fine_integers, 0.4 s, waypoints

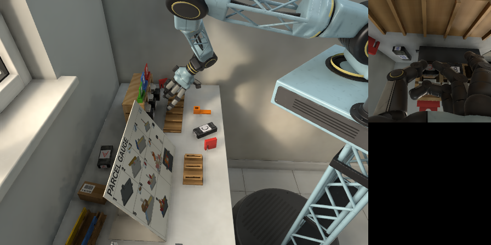R 734 204 112, 46 48 -74, -72 69 0, 10, tips 0 -17 176, 30 90 177, 0 16 178, -30 -25 119. Base. Camera -110 814 840, 57 -48 -67, -65 -76 0
73449,20407,11173,-9628,22444,3654,1012,0,-1708,17598,3034,8992,17653,0,1634,17838,-3034,-2535,11856,0,0,0

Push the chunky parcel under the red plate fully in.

73829,21001,11136,-9629,22444,3653,1023,0,-1683,17544,3034,10126,17269,0,1619,17842,-3034,-2545,11888,19,0,-2
